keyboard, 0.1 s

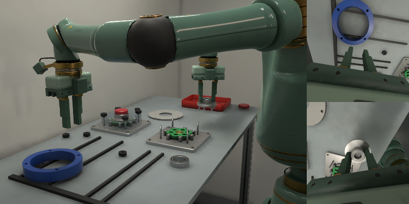R 197 262 1133, 1 100 0, 100 -1 5, 36. L -206 236 767, 0 100 0, 53 0 85, 27. Base. Camera 1195, 0 24 97, 100 0 0

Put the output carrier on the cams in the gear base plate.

R> a8 f1 s10 x35
